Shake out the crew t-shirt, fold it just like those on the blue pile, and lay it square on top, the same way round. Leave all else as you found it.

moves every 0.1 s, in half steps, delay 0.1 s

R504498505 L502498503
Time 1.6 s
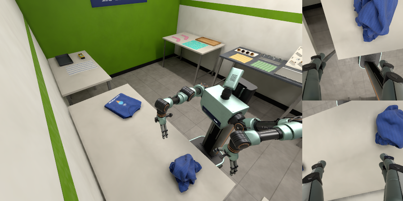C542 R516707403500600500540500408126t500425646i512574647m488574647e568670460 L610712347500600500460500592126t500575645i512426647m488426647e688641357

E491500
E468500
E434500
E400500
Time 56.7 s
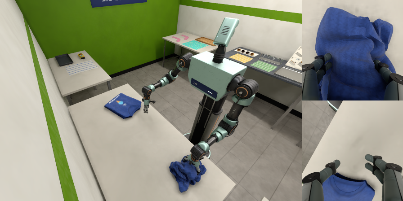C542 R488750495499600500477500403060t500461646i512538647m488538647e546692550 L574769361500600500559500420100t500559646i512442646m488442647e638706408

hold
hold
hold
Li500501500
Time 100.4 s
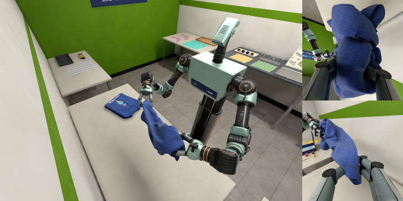C542 R489653407497530405400500504000t500496647i512507648m488506647e530695499 L527651342428539558444518419011t500511642i512483647m488483647e618672353

R502498504
hold
hold
hold
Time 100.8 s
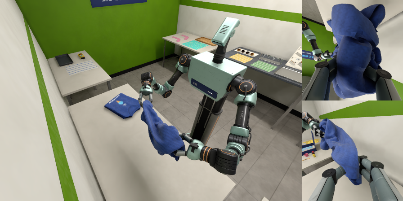C542 R489653407497529405400500503000t500496647i512507648m488506647e530695499 L527651342428539558444518419011t500511642i512483647m488483647e618672353

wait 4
Lt500483493i500520492m500519492
Lt500510507i500494503m500493503
Lt500549508i500464504m500464504
Lt500559503i500445500m500445500
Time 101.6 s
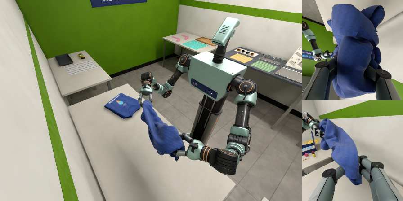C542 R489653407497529405400500503000t500496647i512507648m488506647e530695499 L527651342428539558444518419021t500517646i512480649m488479649e618672353

Lt500554494i500446494m500447494
Lt500537488i500470494m500471494
Lt500516494i500490497m500490497
Lt500502500i500500499m500499500
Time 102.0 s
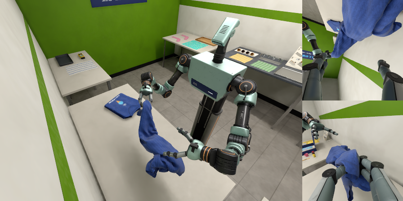C542 R489653407497530405400500503000t500496647i512507648m488506647e530695499 L527651342428538558444518419126t500580643i512425647m488426646e618672353

Lt500495503i500501500m500501500
Lt500493503i500501500
hold
hold
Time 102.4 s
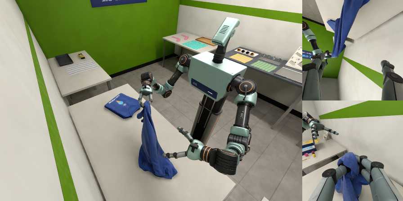C542 R489653407497530405400500503000t500496646i512507648m488506647e530695499 L527651342428538558444518419126t500576645i512426647m488426647e618672353

hold
hold
hold
hold
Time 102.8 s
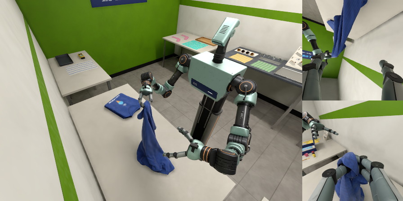C542 R489653407497530405400500503000t500496646i512507648m488506647e530695499 L527651342428538558444518419126t500575645i512426647m488426646e618672353

hold
hold
hold
hold
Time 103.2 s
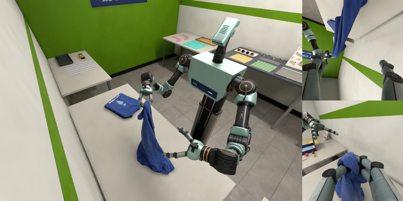C542 R489653407497530405400500503000t500496646i512507648m488506647e530695499 L527651342428538558444518419126t500575645i512426647m488426646e618672353

hold
hold
hold
hold
hold
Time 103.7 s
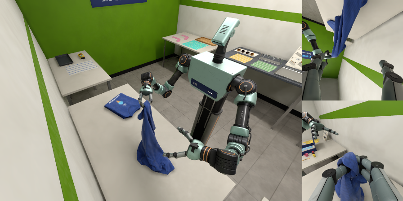C542 R489653407497530405400500503000t500496646i512507648m488506647e530695499 L527651342428538558444518419126t500575645i512426647m488426646e618672353

hold
L511496496
L528490482
L544486469
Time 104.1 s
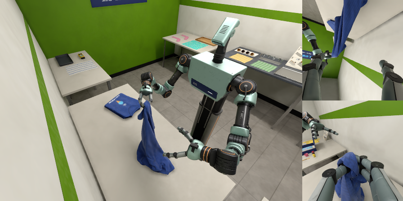C542 R489653407497530405400500503000t500496646i512507648m488506647e530695499 L527651342428538558444518419126t500575645i512426647m488426646e619672353

L552484463
L552484463
L551484464
L549484466
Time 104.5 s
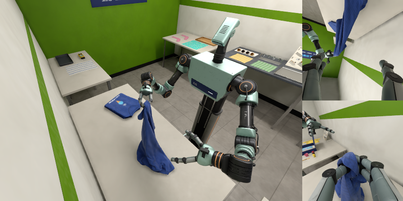C542 R490653407497530405400500503000t500496646i512507648m488506647e530695499 L537649334428538558444518419126t500575645i512426647m488426646e626668348

L549484466
L542486472
L524492486
L507496498
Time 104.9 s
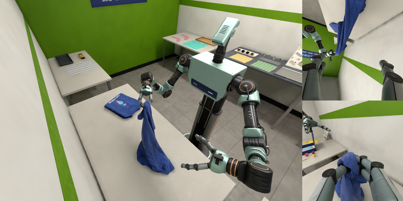C542 R489653407497530405400500503000t500496646i512507648m488506647e530695499 L546646327428538558444518419126t500575645i512426647m488426646e633664345

hold
hold
hold
hold
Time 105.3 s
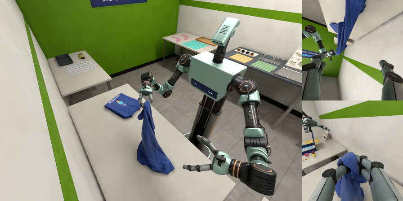C542 R489653407497530405400500503000t500496646i512507648m488506647e530695499 L547646326428538558444518419126t500575645i512426647m488426646e633663344

L503498505
hold
hold
hold
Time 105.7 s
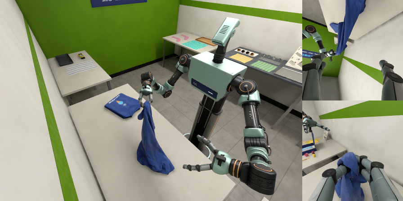C542 R489653407497530405400500503000t500496646i512507648m488506647e530695499 L547646326428538558444518419126t500575645i512426647m488426646e634664344

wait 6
R502480501497500500500 L502500510512494495500t500499500i500501500m500501500
R504460498494500501500 L501504514522488490500
R505448497493500499500 L503506515529486487500t500495502i500504502m500504502
R505450497493500499500 L503506515529486487500t500498500i500502500m500502500
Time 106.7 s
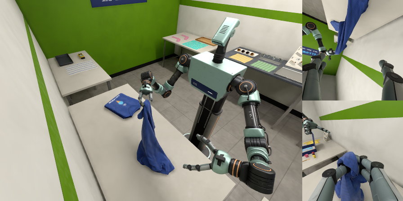C542 R490648406497527404400500503000t500496646i512507648m488506647e528693496 L547646328427536558449528419126t500574646i512427647m488427646e637665345

R503452497493502499500 L503506515529486487500t500495501i500504501m500504501
R503450497492502501500 L503506518529486487500t500500499i500501499m500501499
R504450498492500501500 L503506518529486487500t500497501i500502501m500502501
R504450498492500501500 L502506517527486486500t500491502i500506502m500507502
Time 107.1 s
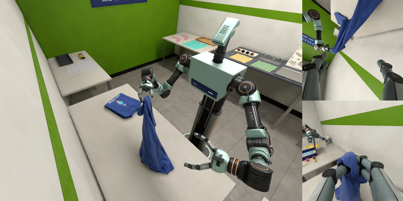C542 R490638405496523403400500504000t500496646i512507648m488506647e525690492 L547648330424531557461549422122t500570646i512431647m488431647e642668347

R503452500493500499500 L502506517527486486500t500499500i500501500m500501500
R501452498493500499500 L502506517529486487500t500496501i500504501m500504501
R503452497492500501500 L502506517529486487500t500503499i500496499m500497499
R504450498492500501500 L502506517529486487500t500495500i500502500m500503500
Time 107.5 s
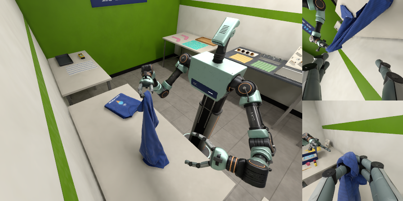C542 R490628404496518402400500504000t500496646i512507648m488506647e522686488 L547650333421527555474567431115t500566647i512434648m488434648e647670348

R504450498492500501500 L503506518529486487500t500503498i500499498m500498498
R504452498493502499500 L503506518527486489500t500497500i500502500m500502500
R504452498492502501500 L502506517526486488500t500504499i500499499m500498499
R504452498492500501500 L503506515527486486500t500497500i500501500m500501500
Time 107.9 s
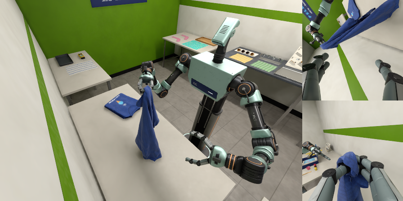C542 R491620403496513401400500504000t500496646i512507648m488506647e519683485 L547651335419524553486580442114t500566647i512434648m488434647e652670349

R504450498493500499500 L502506517529486487500t500493501i500504501m500505501
R504450498493500499500 L502506517529486487500t500500499i500499500m500499500
R504452498492500501500 L503506518529486487500t500497500i500502500m500503500
R503452497492500501500 L503506518527486486500t500504499i500500499m500499499
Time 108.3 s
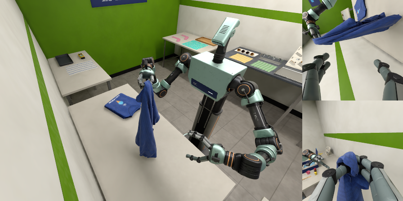C542 R492609401496508400400500504000t500496646i512507648m488506647e516677480 L547653338415522549501592461110t500562647i512435648m488436648e659670351

R504450498492500501500 L503504518526486488500t500498500m500501500
R504450498493502499500 L502504517529486487500t500491501i500506501m500506501
R504452498493502499500 L502506517529486487500t500500499i500499500m500500499
R504452498492500501500 L502506517529486487500t500496500i500503500m500504500
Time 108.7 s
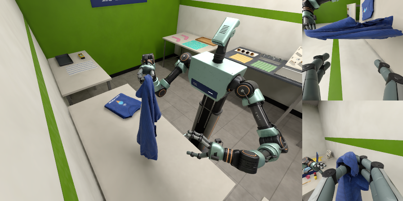C542 R492599400495503400400500505000t500496646i512507647m488506647e515672475 L547654341413520544513597481103t500558647i512438648m488439648e665669352

R503450497492500501500 L502506517532488490500t500506499i500499499m500498499
R503452500492500501500 L502504517533492491500t500499500i500501500m500501500
R503450500492500501500 L502504517535492493500t500503499i500500499m500499499
R503452500493500499500 L500504518535492493500t500501499i500501499m500500499
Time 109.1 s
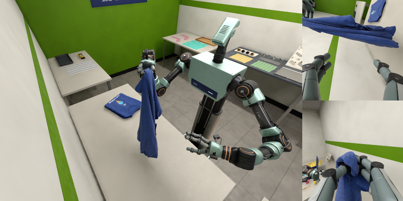C542 R492591399495498400400500505000t500496646i512507647m488506647e513667472 L547656343411518542521598502105t500561646i512438647m488439647e668668352

R504450498493500499500 L502506520536492494500t500498500i500501500m500501500
R504450498492502501500 L500504518536492494500t500499500i500501500m500501500
R504450498492502501500 L502504517536490494500i500501500
R504452498492500501500 L500504518535492493500i500502500m500501500
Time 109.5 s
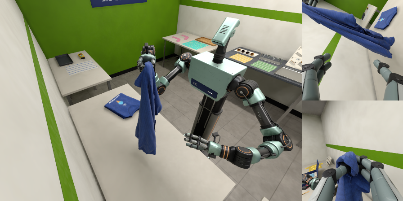C542 R493581398495493400400500505000t500496646i512507647m488506647e512661468 L547657346409512540525593527103t500560646i512439647m488440647e671669354

R504450498491500498500 L500506518536492491500t500497500m500503500
R503452500491500498500 L500504518535492493500t500499500i500502500m500502500
R501450498492500501500 L500504518536490494500t500495501i500504501m500504501
R504450498492500501500 L502504520536492494500t500499500i500502500m500501500
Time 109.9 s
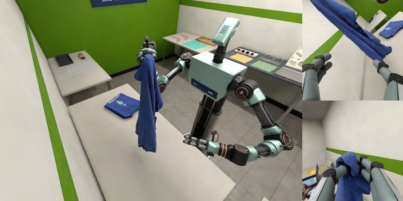C542 R493571396495488401400501505000t500496646i512507647m488506647e511655465 L546659349407508537527581552100t500559646i512441647m488442647e673669356

R504452498492502501500 L503504518535492493500t500496500i500503500m500504500
R504452498492502501500 L502504517535492493500t500501499i500500499m500500499
R504450498492500501500 L500504518535492493500t500497500i500502500m500503500
R503454500493500499500 L500504518536492494500t500501500i500500499m500499500
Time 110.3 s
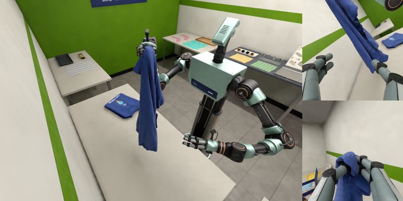C542 R494562395494483402400500506000t500496646i512507647m488506647e510649462 L546660352406504533527564572094t500556646i512444647m488445647e676670358

R502470501 L500504518538492492500
L500504518536492491500t500501500m500501500
L502502520535492493500i500501500m500501500
L502502520535490493500t500499500
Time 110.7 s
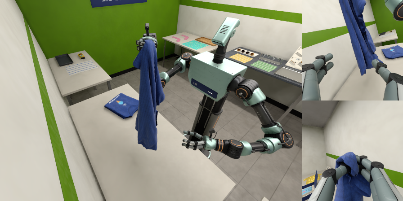C542 R494556394494480402400501506000t500496646i512507647m488506647e510645461 L545661355404501528526541588094t500556646i512445646m488445647e678672360

L502504517535490493500
L500504518536492494500
L500504518536492494500t500496500i500504500m500503500
L502502517534492494500t500499500i500502500m500501500
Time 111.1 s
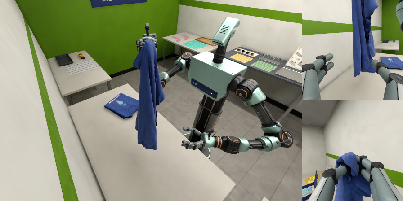C542 R494556394494480402400501506000t500496646i512507647m488506647e510645461 L545662358402499521520513597093t500555646i512446646m488446647e680674364

L503502513522496495500t500495500i500505500m500504500
L502500507510498498500t500501500i500499500m500499500
Lm500499500
Lm500499500
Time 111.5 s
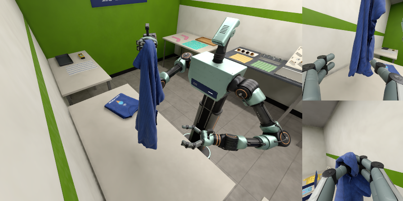C542 R494556394494480402400501506000t500496646i512507647m488506647e510645461 L545663360402500518518499598088t500553646i512448646m488448647e680675365

Li500499500
hold
R502496507
R502496510
hold
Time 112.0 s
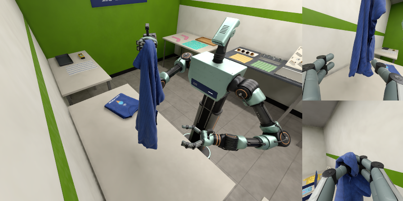C542 R494556395494480402400501506000t500496646i512507647m488506647e510645461 L545663360402500518518500598090t500554646i512447646m488447647e680675365

hold
hold
hold
E499498
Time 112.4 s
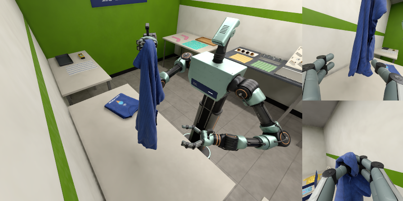C542 R494556395494480402400501506000t500496646i512507647m488506647e510645461 L545663360402500518518500598090t500554646i512447646m488447647e680675365

E497483
E492458
E489435
E488432
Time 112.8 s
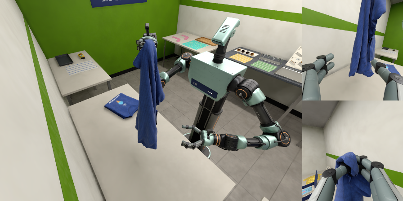C542 R494556395494480402400501506000t500496646i512507647m488506647e510645461 L545663360402500518518500598090t500554646i512447646m488447647e680675365

E492450
hold
hold
hold
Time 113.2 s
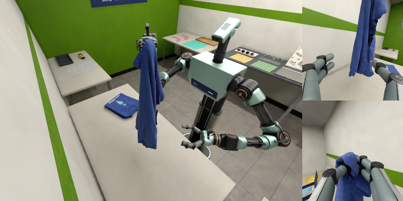C542 R494556395494480402400501506000t500496646i512507647m488506647e510645461 L545663360402500518518500598090t500554646i512447646m488447647e680675365

hold
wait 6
L498524519499502502500
L494548535
L492560544500502503500
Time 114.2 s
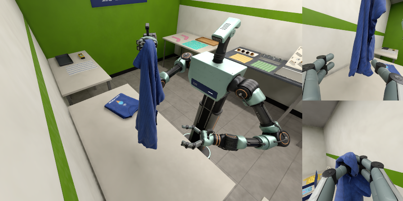C542 R494556395494480402400501506000t500496646i512507647m488506647e510645461 L545665361402499518518500598090t500554646i512447646m488447647e679678368

L491560546500504503500
L491562546500504503500
L490562543500504503500
L492562541499504502500
